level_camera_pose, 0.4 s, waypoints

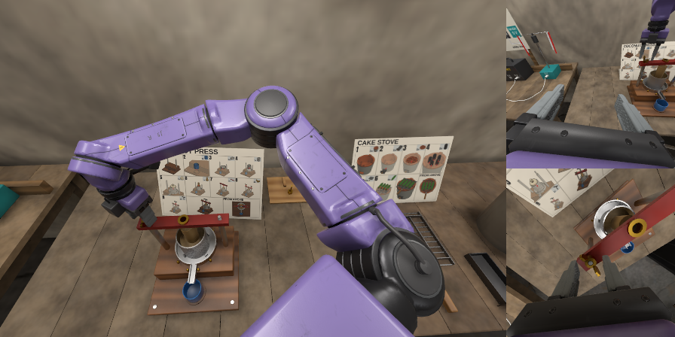R -293 483 271, 0 100 0, 91 1 -42, 44. L -519 379 -111, -19 32 93, 95 29 9, 94. Base. Head -38 47. Camera 775, 0 74 68, 100 0 0
R427621318500600500591501458044 L370595222481532593595529509094 B500500500 E500500

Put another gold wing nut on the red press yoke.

R444614326500600500591500458045 E501500
